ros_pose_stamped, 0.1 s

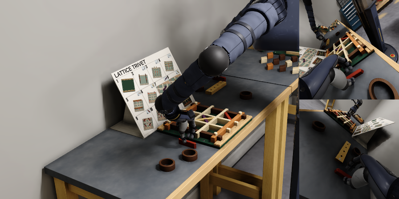R 341 -449 39, 2 7 -100, 34 94 7, 23, tips 15 28 125, 23 66 125, 7 66 125, -10 40 66, -21 39 59. L 352 291 38, -3 -6 -100, 36 93 -7, 23, tips 15 -27 124, 24 -65 125, 6 -66 125, -10 -40 66, -21 -39 60. Base. Camera -2 1783 866, 29 -87 -39, -95 -29 -6
right_pose: {position: {x: 0.3411, y: -0.4490, z: 0.0385}, orientation: {x: 0.173, y: 0.984, z: 0.034, w: 0.003}}
right_gripper: {position: 0.0229}
right_thumb: {thumb_x: 0.0146, thumb_y: 0.0278, thumb_z: 0.1248}
right_index: {index_x: 0.0234, index_y: 0.0657, index_z: 0.1254}
right_middle: {middle_x: 0.0067, middle_y: 0.0657, middle_z: 0.1255}
right_ring: {ring_x: -0.0101, ring_y: 0.0402, ring_z: 0.0660}
right_little: {little_x: -0.0212, little_y: 0.0387, little_z: 0.0594}
left_pose: {position: {x: 0.3515, y: 0.2910, z: 0.0380}, orientation: {x: -0.181, y: -0.983, z: 0.032, w: 0.008}}
left_gripper: {position: 0.0233}
left_thumb: {thumb_x: 0.0147, thumb_y: -0.0273, thumb_z: 0.1243}
left_index: {index_x: 0.0239, index_y: -0.0654, index_z: 0.1250}
left_middle: {middle_x: 0.0064, middle_y: -0.0657, middle_z: 0.1251}
left_ring: {ring_x: -0.0102, ring_y: -0.0401, ring_z: 0.0662}
left_little: {little_x: -0.0215, little_y: -0.0390, little_z: 0.0596}
base: {forward: 0.0000, left: 0.0000, turn_left: 0.000}

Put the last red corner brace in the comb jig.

right_pose: {position: {x: 0.3410, y: -0.4495, z: 0.0298}, orientation: {x: 0.173, y: 0.984, z: 0.033, w: 0.003}}
right_gripper: {position: 0.0231}
right_thumb: {thumb_x: 0.0147, thumb_y: 0.0280, thumb_z: 0.1248}
right_index: {index_x: 0.0233, index_y: 0.0653, index_z: 0.1254}
right_middle: {middle_x: 0.0067, middle_y: 0.0653, middle_z: 0.1254}
right_ring: {ring_x: -0.0102, ring_y: 0.0404, ring_z: 0.0659}
right_little: {little_x: -0.0207, little_y: 0.0386, little_z: 0.0595}
left_pose: {position: {x: 0.3519, y: 0.2911, z: 0.0305}, orientation: {x: -0.182, y: -0.983, z: 0.033, w: 0.007}}
left_gripper: {position: 0.0231}
left_thumb: {thumb_x: 0.0149, thumb_y: -0.0271, thumb_z: 0.1243}
left_index: {index_x: 0.0239, index_y: -0.0650, index_z: 0.1250}
left_middle: {middle_x: 0.0063, middle_y: -0.0651, middle_z: 0.1251}
left_ring: {ring_x: -0.0102, ring_y: -0.0405, ring_z: 0.0660}
left_little: {little_x: -0.0213, little_y: -0.0390, little_z: 0.0596}
base: {forward: 0.0001, left: -0.0001, turn_left: 0.000}
